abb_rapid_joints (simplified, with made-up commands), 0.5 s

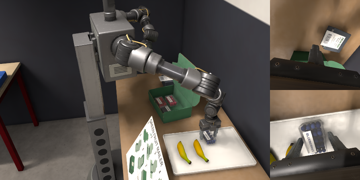R joints 71 38 -120 78 -47 -6 46, 494 -361 806, 0 0 -100, 100 -7 0, 76. L joints 82 41 -117 134 -70 -38 90, 369 269 952, 20 0 -98, 98 0 20, 0. Torso joints 882. Base. Camera -151 -1258 1835, 20 81 -55, 96 -27 -5
T_ROB_R: MoveAbsJ [71.4,37.6,-119.7,77.8,-47.2,-6.5,45.9], v10, fine, tool0;
T_ROB_R: g_MoveTo 75.5;
T_ROB_L: MoveAbsJ [82.0,40.8,-117.1,134.3,-69.9,-38.4,90.2], v10, fine, tool0;
T_ROB_L: g_MoveTo 0.0;
Set_torso [882.1];
Set_base [0.0,0.0,0.0];

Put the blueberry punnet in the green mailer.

T_ROB_R: g_MoveTo 53.5;
